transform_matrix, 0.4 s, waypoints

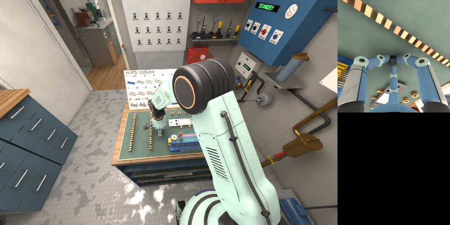R 457 230 29, 0 0 -100, 100 1 0, 15, tips 0 -19 143, 12 7 142, -12 7 142. Base. Head -5 49. Camera 47 204 680, 66 -5 -75, -8 -100 0
matrix: -0.013 1.000 -0.002 0.457 1.000 0.013 0.001 0.230 0.001 -0.002 -1.000 0.029; gripper: 0.015; thumb: 0.000 -0.019 0.143; index: 0.012 0.007 0.142; middle: -0.012 0.007 0.142
base: 0.000 0.000 0.000
head: -0.080 0.849

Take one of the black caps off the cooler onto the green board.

matrix: -0.014 1.000 -0.001 0.457 1.000 0.014 0.002 0.230 0.002 -0.001 -1.000 0.101; gripper: 0.039; thumb: 0.000 -0.027 0.147; index: 0.023 0.014 0.146; middle: -0.023 0.014 0.147
